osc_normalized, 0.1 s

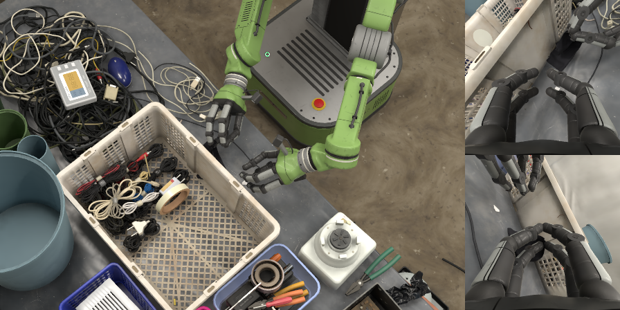R 626 188 80, 82 57 -9, 34 -35 87, 0, tips 18 -4 147, 18 6 148, -18 10 149, -18 -5 148. L 631 308 78, 65 -53 -55, -76 -51 -41, 12, tips 18 14 147, 18 -14 147, -18 -14 146, -18 14 147. Camera 1145 805 1795, -28 -30 -91, -75 66 1

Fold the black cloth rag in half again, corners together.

[0.006, 0.021, -0.007, -0.026, -0.011, -0.007, 1.00, 0.000, 0.000, 0.000, 0.000, 0.000, 0.000, 0.000, 0.000, 0.000, 0.000, 0.000, 0.000, 0.000, 0.000, 0.000, 0.000, 0.000, 0.000, 0.82, 0.000, 0.000, 0.000, 0.000, 0.000, 0.000, 0.000, 0.000, 0.000, 0.000, 0.000, 0.000]
